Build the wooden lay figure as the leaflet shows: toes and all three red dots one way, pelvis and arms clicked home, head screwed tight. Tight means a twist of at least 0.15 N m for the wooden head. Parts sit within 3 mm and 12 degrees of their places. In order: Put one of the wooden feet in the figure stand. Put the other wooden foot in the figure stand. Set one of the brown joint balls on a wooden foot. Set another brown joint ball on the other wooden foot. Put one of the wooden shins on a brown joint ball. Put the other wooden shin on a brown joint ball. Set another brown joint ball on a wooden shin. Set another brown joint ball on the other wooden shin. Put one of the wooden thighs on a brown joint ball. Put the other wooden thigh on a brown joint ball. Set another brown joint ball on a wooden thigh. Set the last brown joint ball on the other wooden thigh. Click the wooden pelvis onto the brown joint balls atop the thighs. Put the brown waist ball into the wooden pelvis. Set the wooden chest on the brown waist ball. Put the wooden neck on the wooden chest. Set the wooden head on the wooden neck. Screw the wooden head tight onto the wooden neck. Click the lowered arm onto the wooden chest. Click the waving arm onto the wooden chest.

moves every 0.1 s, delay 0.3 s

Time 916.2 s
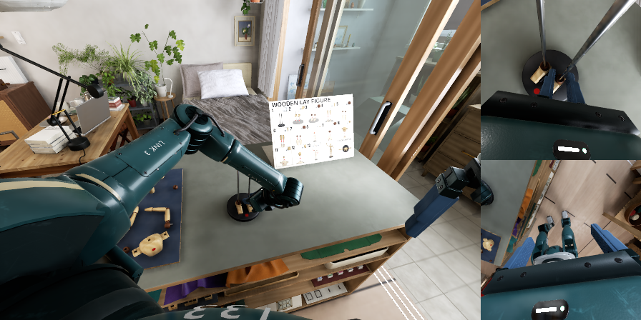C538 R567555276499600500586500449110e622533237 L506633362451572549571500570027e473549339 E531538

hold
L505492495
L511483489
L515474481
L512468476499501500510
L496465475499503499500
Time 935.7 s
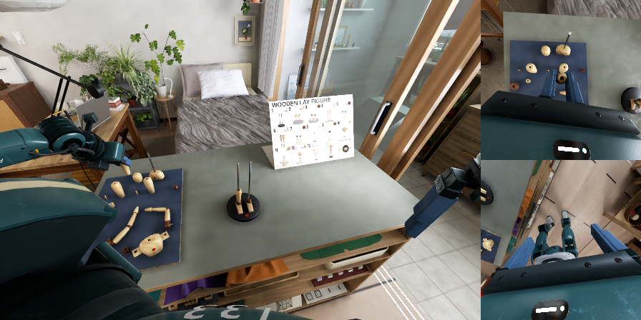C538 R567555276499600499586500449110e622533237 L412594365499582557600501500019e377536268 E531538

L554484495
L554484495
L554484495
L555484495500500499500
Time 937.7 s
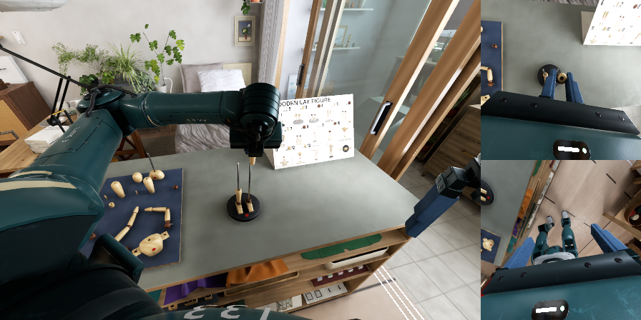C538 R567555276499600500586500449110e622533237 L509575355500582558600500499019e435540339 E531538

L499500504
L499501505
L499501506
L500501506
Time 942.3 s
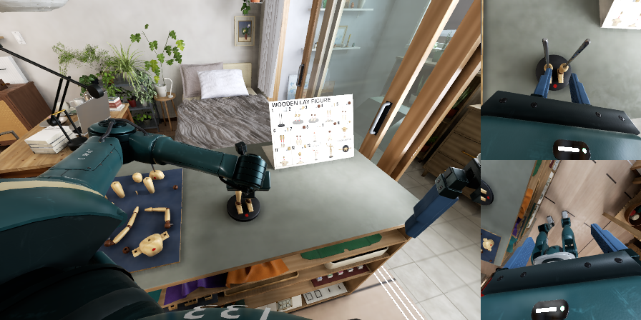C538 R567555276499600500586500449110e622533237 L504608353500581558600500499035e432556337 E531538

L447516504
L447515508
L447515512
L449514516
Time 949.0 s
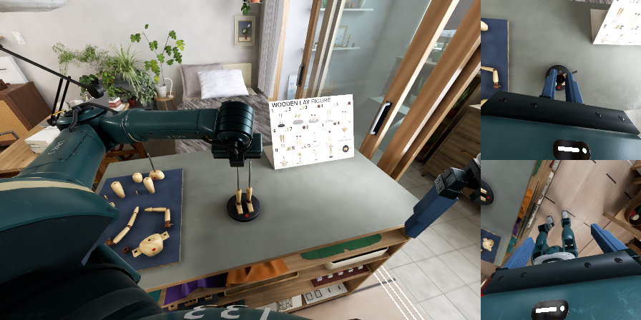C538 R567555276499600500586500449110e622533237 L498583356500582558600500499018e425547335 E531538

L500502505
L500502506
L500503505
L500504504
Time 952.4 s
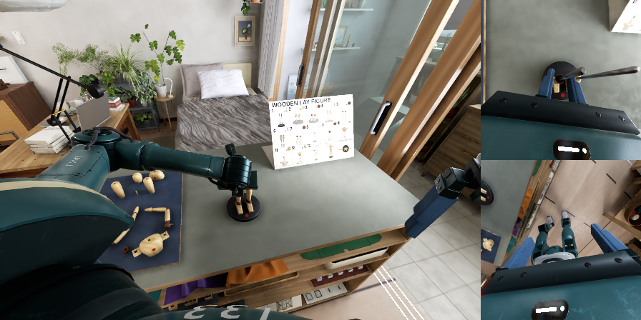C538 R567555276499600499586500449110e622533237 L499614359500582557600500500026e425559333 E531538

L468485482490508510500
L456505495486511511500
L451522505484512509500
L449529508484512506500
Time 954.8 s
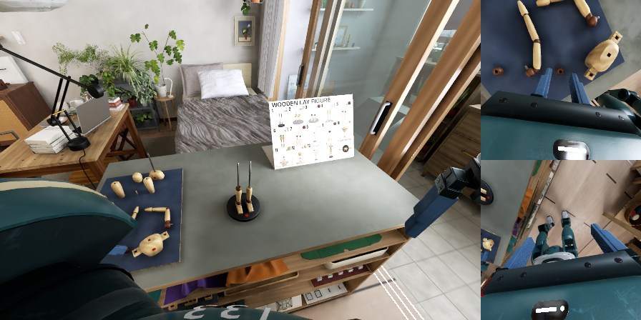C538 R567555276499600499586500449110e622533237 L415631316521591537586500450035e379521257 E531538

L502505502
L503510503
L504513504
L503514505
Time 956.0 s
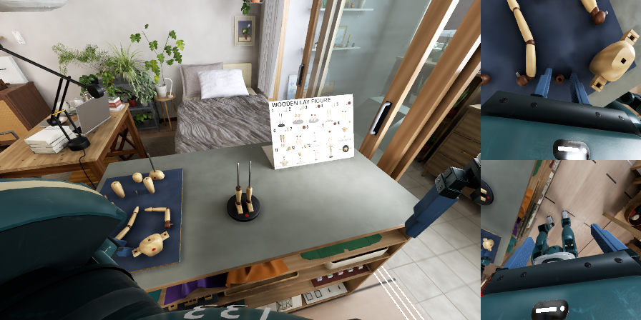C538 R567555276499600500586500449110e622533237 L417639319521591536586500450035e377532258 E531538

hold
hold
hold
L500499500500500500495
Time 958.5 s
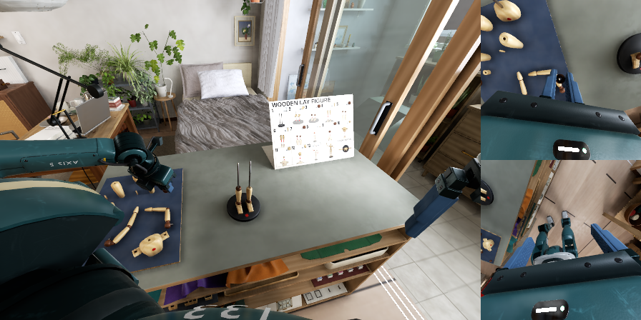C538 R567555276499600500586500449110e622533237 L443611355503595532595507469018e382538292 E531538

L543470512502490501500
L545472509503489500500
L548474505503489499500e541496539
L550477501504488499500e545494537
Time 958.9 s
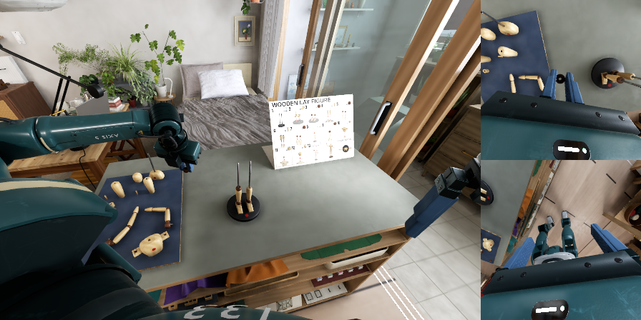C538 R567555276499600500586500449110e622533237 L460597363496594534598510483018e392542310 E531538

L551481498504487498500e548495534
L552487494504487496500e549497527
L553490491503487495500e551497524
L550492488503488495500e550498519
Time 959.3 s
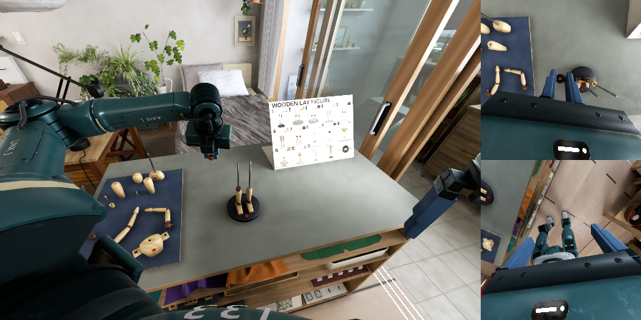C538 R567556276499600500586500449110e622533237 L480586365490592538599510500018e410541327 E531538

L544494486502489495500e542497513
L530502489502492496500e530502508
L517508493501495497500e517504503
L507507497
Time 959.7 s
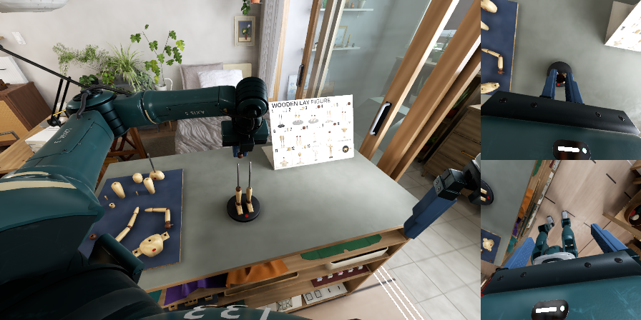C538 R567556276499600499586500449110e622533237 L502582361489591540598504519018e431540338 E531538

hold
hold
hold
L499501502500500501500
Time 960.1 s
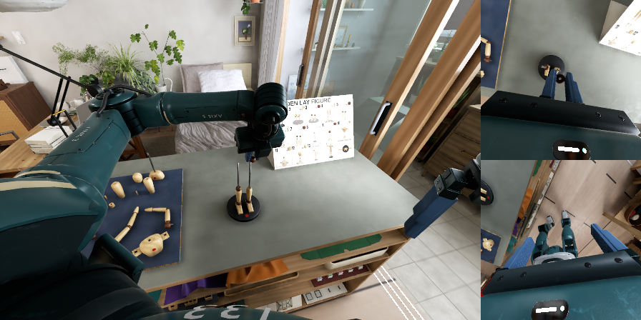C538 R567555276499600500586500449110e622533237 L509584359489591541597500526018e440541340 E531538

L498502504501500501500
L498502505501500501500
L498502505501500501500
L499501505501500502500
L499502504502500502500
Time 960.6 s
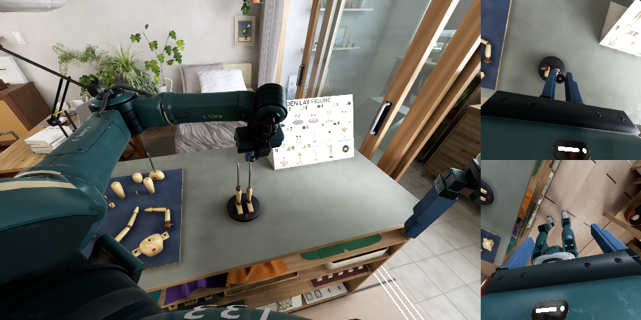C538 R567555276499600500586500449110e622533237 L508584360488590542597501526018e440541340 E531538

L499502504
L499504503
L499505502
L500505500
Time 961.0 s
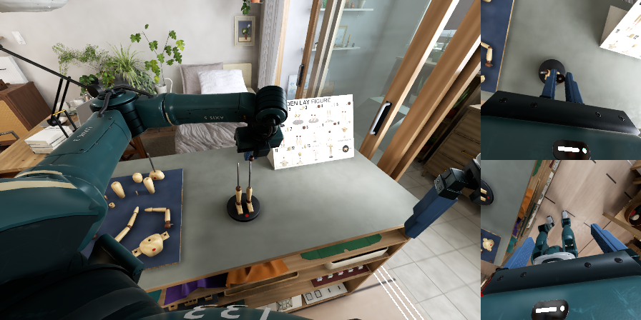C538 R567555276499600500586500449110e622533237 L507585362486589543597502526018e440541340 E531538

L500505500
L500505500
L500506500
L500506500
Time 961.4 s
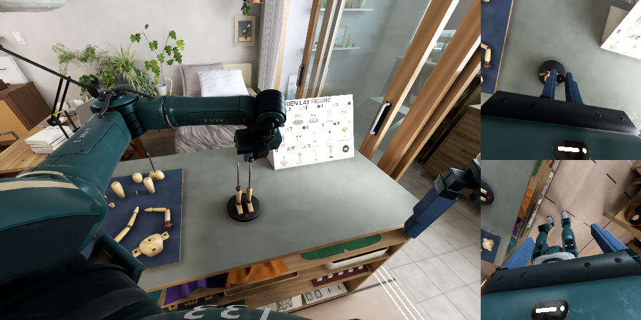C538 R567555276499600500586500449110e622533237 L507587362486589543597502526018e440542340 E531538

hold
hold
hold
L500510500
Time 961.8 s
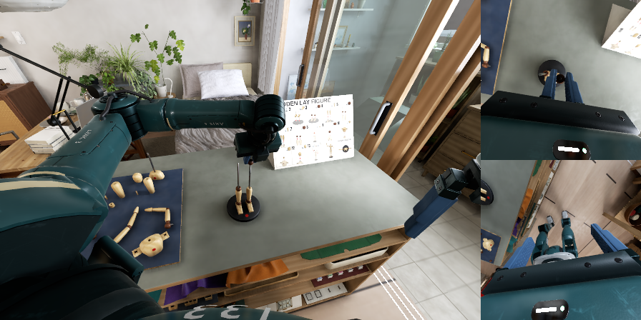C538 R567555276499600500586500449110e622533237 L507589362486589543597502526018e440543340 E531538

L500521500
L500533500
L501538500
L501541500
L501538500
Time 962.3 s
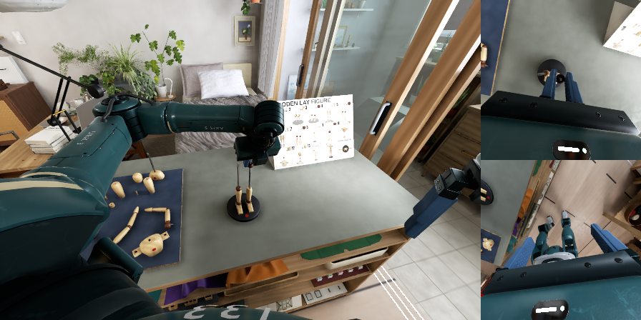C538 R567555276499600500586500449110e622533237 L507593362486589543597502526018e440545340 E531538

L500531500
L500521500
L500511500
L500504500500500500515
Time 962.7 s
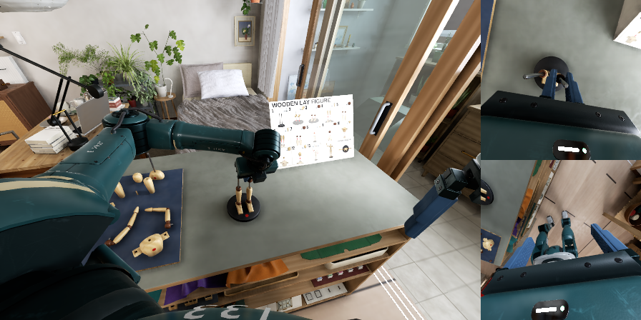C538 R567555276499600500586500449110e622533237 L507610362486589543597503526018e441552339 E531538

L500500500500500500508
L500500500
hold
hold
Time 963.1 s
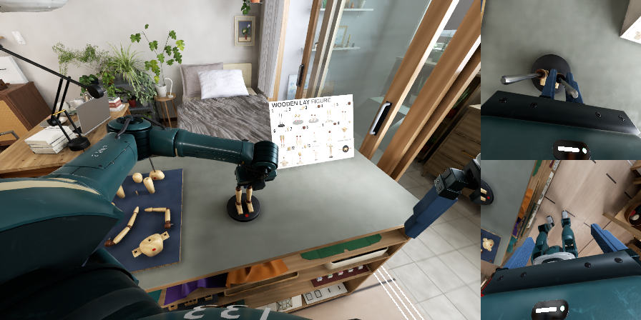C538 R567555276499600500586500449110e622533237 L507616362486589544597502526023e441555339 E531538

hold
L502490496
L503479490500500500519e502490502
L502468482e500486502
L495465476500501500500e495485501
L480473473500502500500e480489497
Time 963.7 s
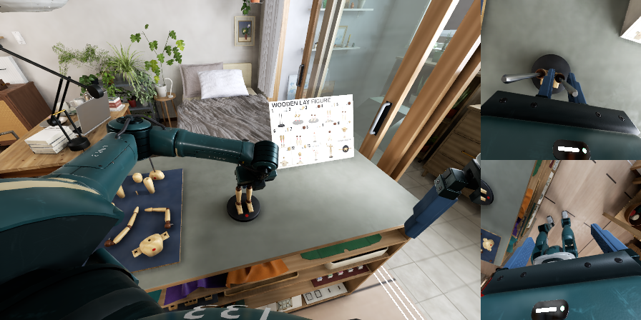C538 R567555276499600499586500449110e622533237 L507614361486589543597503526026e441554339 E531538

L464486472500503500500e465493492
L453496477499503500500e452495486
L448503483499504500500e444496479
L446506494499504500500
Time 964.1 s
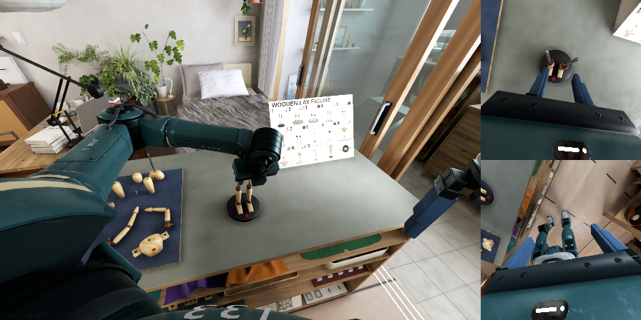C538 R567556276499600499586500449110e622533237 L505601352487589544597502524045e437549339 E531538

L445508502499504500500
L447509511499504500500
L448510517499504500500
L449510521500504500500
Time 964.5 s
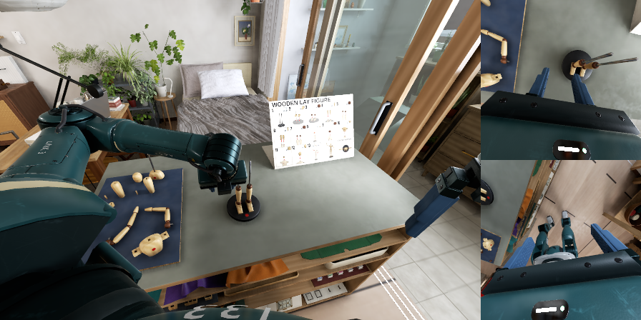C538 R567555276499600500586500449110e622533237 L484601345490589544598502518045e415546330 E531538

L449510521500504500500
L449510520500504500500
L449510520500504500500
L449510521500504500500
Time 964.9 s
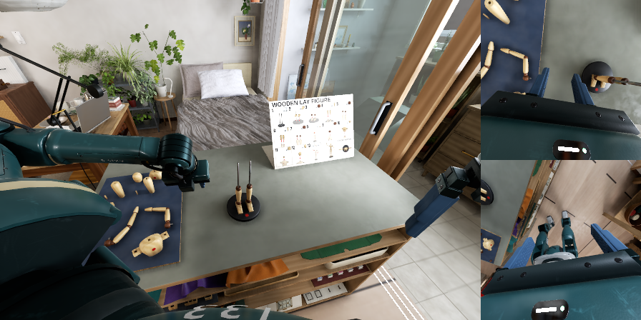C538 R567555276499600500586500449110e622533237 L462605351494590543599501512045e393543311 E531538

L450510521499503500500e488496474
L450510520499503500500
L451510520500504500500
L454513519500504500500
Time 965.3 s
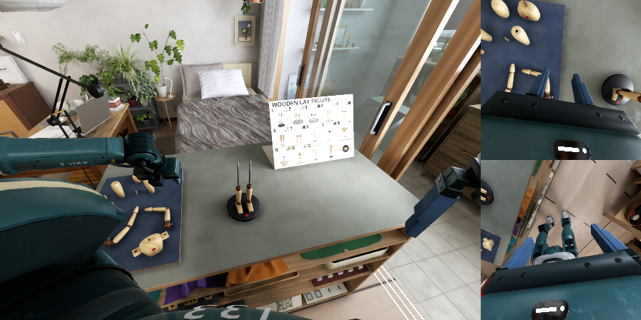C538 R567555276499600500586500449110e622533237 L440609360497590543600500507045e383538295 E531538

L462515519500503500500
L476517516
L489517512500501501500
L498511506
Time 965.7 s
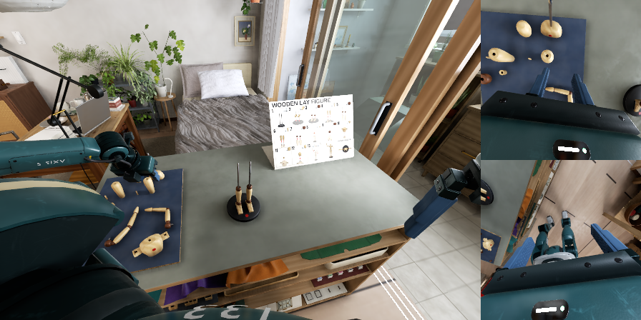C538 R567556276499600500586500449110e622533237 L420615368500591542600500501045e381537288 E531538

hold
hold
hold
L500505502
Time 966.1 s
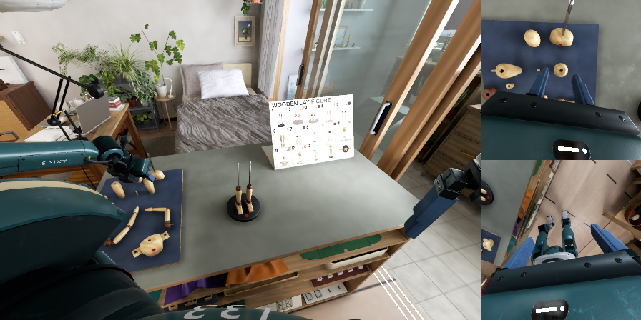C538 R567556276499600500586500449110e622533237 L413621374500591542600500500045e382538291 E531538

L500511505
L500515506
L499514506
L500512506
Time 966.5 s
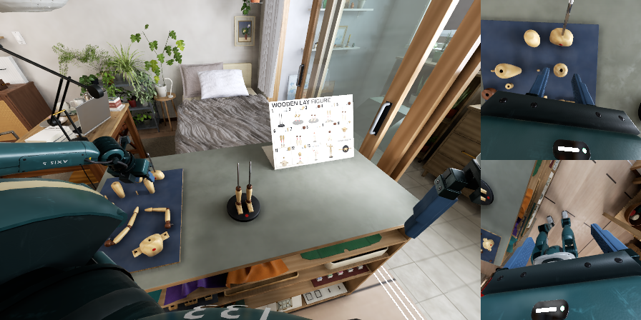C538 R567556276499600500586500449110e622533237 L413622374500591542600500500045e382538292 E531538

L500511505
L500507503
hold
hold
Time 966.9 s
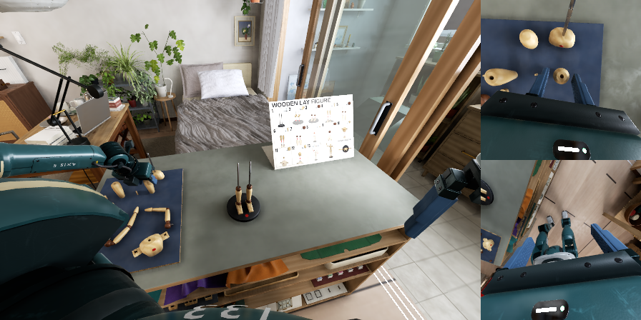C538 R567555276499600500586500449110e622533237 L413628376500591542600500500045e384539296 E531538

L500500500500500500479
hold
L500500500
hold
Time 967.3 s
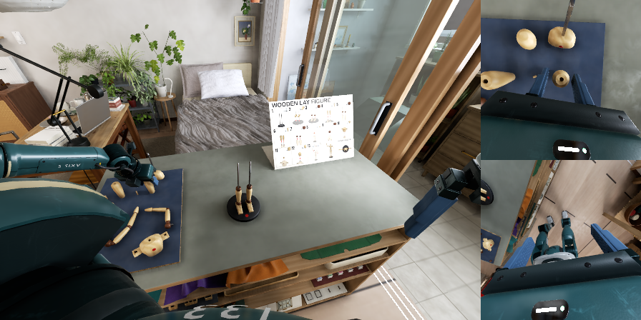C538 R567556276499600500586500449110e622533237 L413629377500591542600501500044e384540297 E531538

hold
hold
L500488500500500500494
L500476500
L504462499
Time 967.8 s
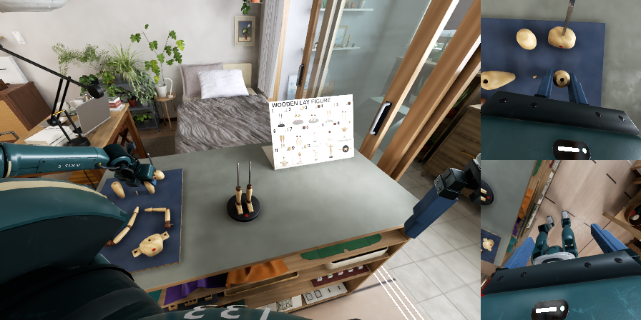C538 R567556276499600500586500449110e622533237 L413630377500591542600501500028e384540297 E531538

L509455498e493499484
L522455494
L535461491
L544467489
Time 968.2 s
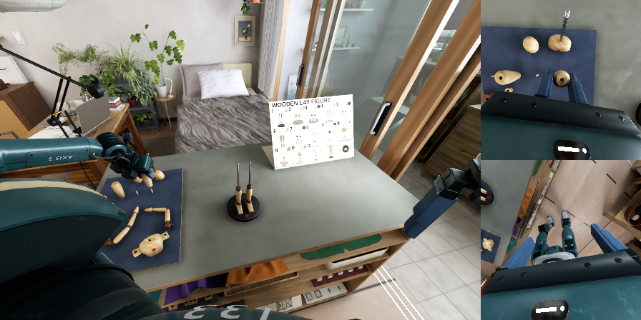C538 R567556276499600499586500449110e622533237 L414618377500591542600500500028e383538294 E531538

L547471489
L548473489
L549473488
L550474488
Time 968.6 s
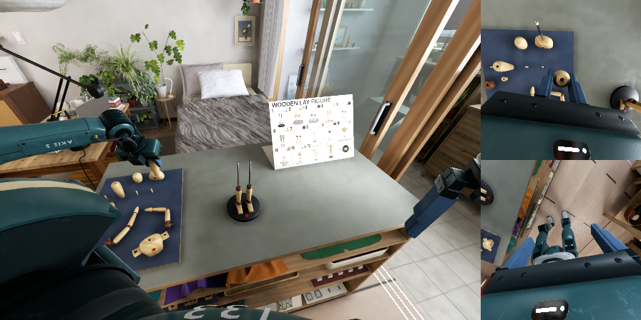C538 R567555276499600499586500449110e622533237 L429601373500591542600501500028e382538292 E531538

L550476488
L551477487
L551478487500500499500
L552479487
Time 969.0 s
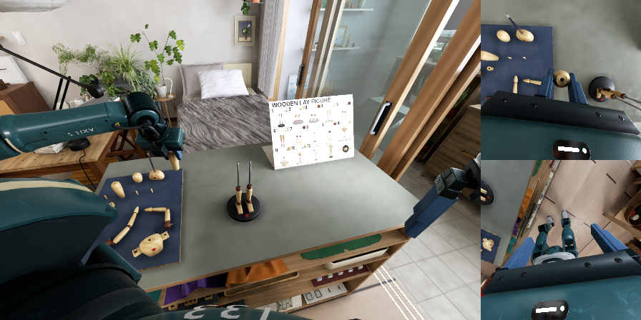C538 R567555276499600500586500449110e622533237 L450590368499591542600501500028e387540302 E531538

Re500501500 L552480487e538497539
L553480487
L552481487
L550484487
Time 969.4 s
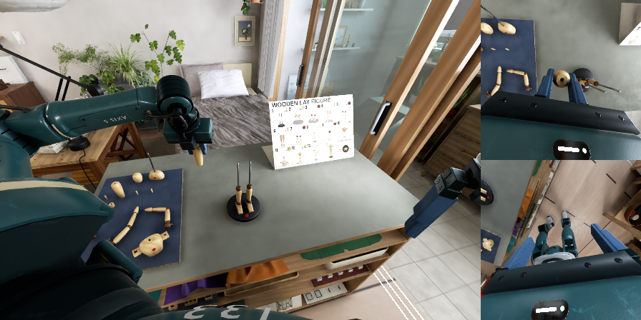C538 R567555276499600500586500449110e622533237 L472581362500591543600500499028e398541317 E531538

L545487488
L533496492
L520505495
L509507498499500500500
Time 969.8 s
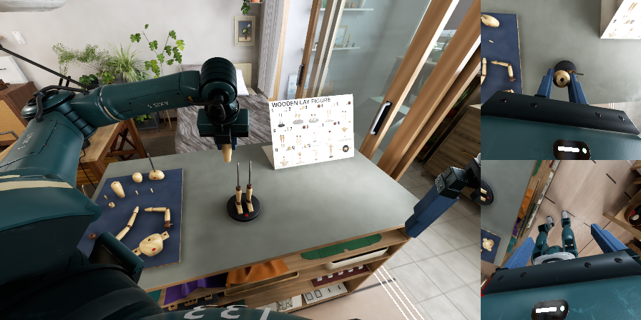C538 R567555276499600499586500449110e622533237 L493573357499590543600501500028e418539332 E531538

hold
L500500500
hold
hold
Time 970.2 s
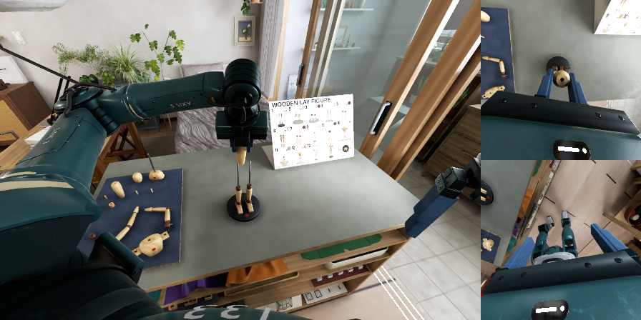C538 R567555276499600500586500449110e622533237 L501574355499591542600501500028e428539336 E531538

L499500502
L498501504
L497501504
L497501504
L497501505
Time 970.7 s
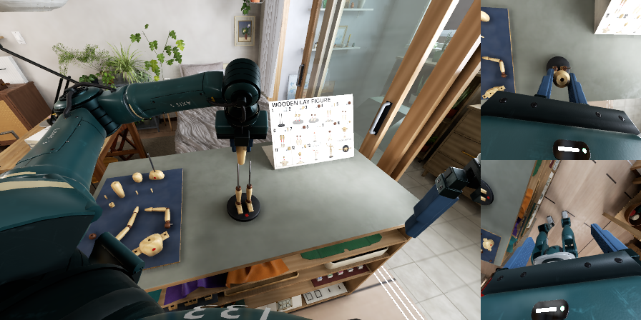C538 R567555276499600500586500449110e622533237 L501574356499591542600501500028e428539336 E531538

L497501505
L497501504
L498501504
L498502504
